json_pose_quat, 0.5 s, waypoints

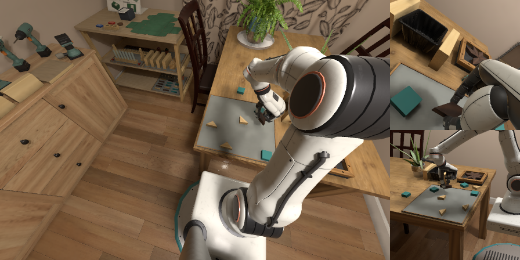R 542 -69 73, 0 0 -100, -15 -99 0, 14, tips 21 41 177, 22 90 178, 9 62 90, -14 59 81, -31 59 73. Base. Camera 7 175 668, 50 14 -85, 27 -96 0
{"arm": {"position": [0.542, -0.069, 0.073], "rotation": [0.000, -0.997, 0.073, 0.000], "gripper": 0.014, "thumb": [0.021, 0.041, 0.177], "index": [0.022, 0.090, 0.178], "middle": [0.009, 0.062, 0.090], "ring": [-0.014, 0.059, 0.081], "little": [-0.031, 0.059, 0.073]}, "base": [0.000, 0.000, 0.000]}

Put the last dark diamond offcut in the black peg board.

{"arm": {"position": [0.537, -0.098, 0.084], "rotation": [-0.001, -0.998, 0.065, 0.001], "gripper": 0.000, "thumb": [0.023, 0.060, 0.172], "index": [0.024, 0.074, 0.173], "middle": [0.009, 0.063, 0.089], "ring": [-0.014, 0.061, 0.079], "little": [-0.030, 0.059, 0.073]}}
